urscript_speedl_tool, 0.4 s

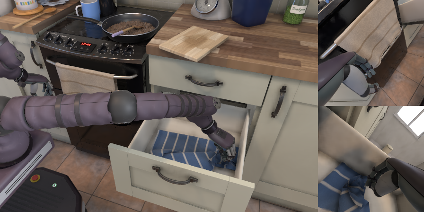R 267 847 704, 10 99 -4, 91 -11 -40, 0, tips 14 55 131, 21 41 134, 3 48 138, -12 55 136, -27 58 120. L -550 746 959, 0 100 0, -66 0 -75, 25, tips 15 -22 140, 21 -61 141, 4 -62 141, -13 -62 136, -27 -65 120. Camera 1391, 0 64 77, 100 0 0

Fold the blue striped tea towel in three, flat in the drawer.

speedl(in_tool([0.005, -0.006, 0.084, 0.10, -0.01, 0.04]), a=5) # right
rq_move(209) # right
set_thumb([0.000, -0.003, 0.000]) # right
set_index([0.002, 0.010, 0.003]) # right
set_middle([0.000, 0.009, 0.001]) # right
set_ring([0.000, 0.006, 0.001]) # right
set_little([-0.001, 0.007, 0.001]) # right
speedl(in_tool([0.000, 0.000, 0.000, 0.00, 0.00, 0.00]), a=5) # left
rq_move(199) # left
set_thumb([0.000, 0.000, 0.000]) # left
set_index([0.000, 0.000, 0.000]) # left
set_middle([0.000, 0.000, 0.000]) # left
set_ring([0.000, 0.000, 0.000]) # left
set_little([0.000, 0.000, 0.000]) # left
